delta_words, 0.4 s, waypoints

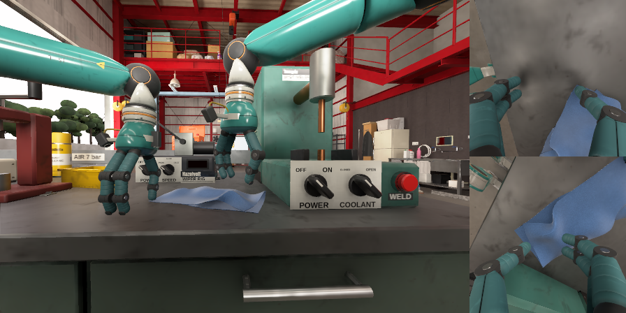R 4 43 341, -3 100 7, -68 -7 73, 49, tips 0 -36 145, 12 30 147, -12 30 147. L -192 88 311, 0 100 -8, 4 8 100, 85, tips 0 52 146, 12 -50 147, -12 -50 147. Camera 929, 0 2 100, 100 0 0

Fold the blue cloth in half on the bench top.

R up 1 near 14 tipnear 1 ccw 17 tipright 1 close 2t500503500i500502500m500501500 L down 2 tipaway 0 close 1t500499500i500500500m500500500
